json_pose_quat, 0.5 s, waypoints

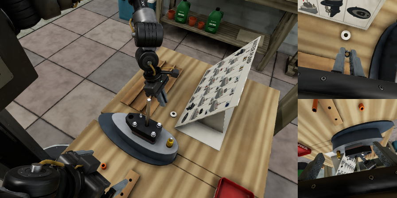R 469 -9 992, 17 56 -81, -96 29 0, 110. L 528 349 871, 43 -6 -90, -15 -99 0, 12. Base. Camera 602 -128 1468, -18 61 -77, 94 34 5
{"right": {"position": [0.469, -0.009, 0.992], "rotation": [0.249, -0.565, 0.765, 0.184], "gripper": 0.110}, "left": {"position": [0.528, 0.349, 0.871], "rotation": [0.016, 0.973, -0.073, 0.220], "gripper": 0.012}, "base": [0.000, 0.000, 0.000]}

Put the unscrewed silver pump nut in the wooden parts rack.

{"left": {"position": [0.529, 0.352, 0.819], "rotation": [0.021, 0.971, -0.086, 0.224], "gripper": 0.000}}
